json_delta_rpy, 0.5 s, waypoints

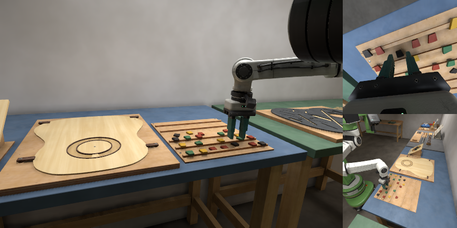R 708 -203 34, 0 0 -100, 23 97 0, 34. Base. Camera 167 315 295, 87 -42 -27, -43 -90 4

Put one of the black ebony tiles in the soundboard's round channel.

{"arm": {"position": {"x": 0.9, "y": 0.5, "z": -25.0}, "rotation": {"roll": -0.2, "pitch": -0.1, "yaw": 2.7}}, "base": {"forward": 0.0, "left": -0.1, "turn_left": 0.0}}
